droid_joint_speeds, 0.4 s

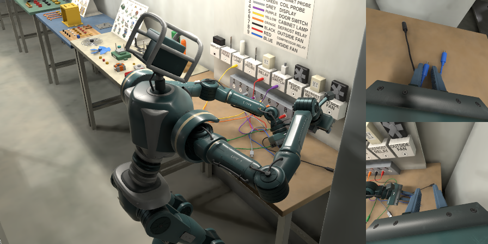R joints 100 88 -78 117 -93 67 19, 476 -379 249, 69 15 -71, 22 -98 0, 30. L joints 79 -10 -97 50 -63 43 -48, 494 -244 16, -4 -71 -71, -100 5 0, 22. Torso joints 328. Base. Camera -543 -1132 1021, 43 73 -53, 85 -52 -4

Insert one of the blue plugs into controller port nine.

[0.00, 0.00, 0.00, -0.01, 0.00, 0.00, 0.00, 0.73, 0.00, -0.01, -0.01, -0.03, 0.00, 0.01, 0.00, 1.00, 0.000, 0.000, 0.000, 0.000]
